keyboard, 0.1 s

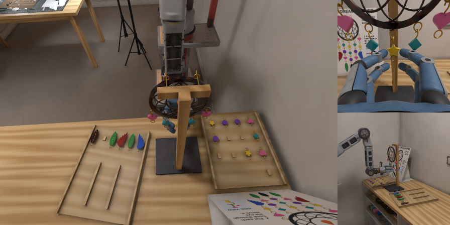R 23 511 282, 6 0 -100, -100 0 -6, 25, tips 18 -20 146, 18 21 146, -18 18 146, -18 -18 146. Base. Camera 1551, -2 83 56, 100 2 0

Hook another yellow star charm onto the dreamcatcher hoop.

> w2
